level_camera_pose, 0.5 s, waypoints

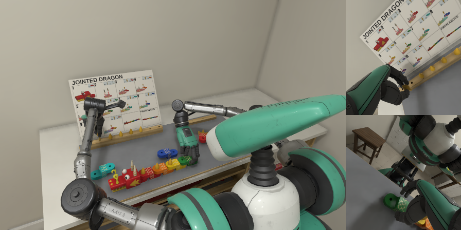R 108 674 755, -1 100 -3, 46 -2 -89, 46, tips 15 16 125, 24 77 125, 6 77 125, -10 43 57, -22 41 52. L -286 615 814, 0 100 0, 46 0 -89, 9, tips 15 -33 124, 25 -58 126, 7 -57 125, -10 -41 58, -22 -41 52. Base. Camera 726, 3 53 85, 100 -6 0
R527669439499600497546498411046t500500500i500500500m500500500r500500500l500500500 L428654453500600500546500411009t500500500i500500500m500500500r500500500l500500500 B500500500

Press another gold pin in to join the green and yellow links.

R532662453497600498485498401054t500496500i500503500m500504500r500498507l501499506 L462655449501600499546499411000t501485495i498509497m499507496r500499498l500498498
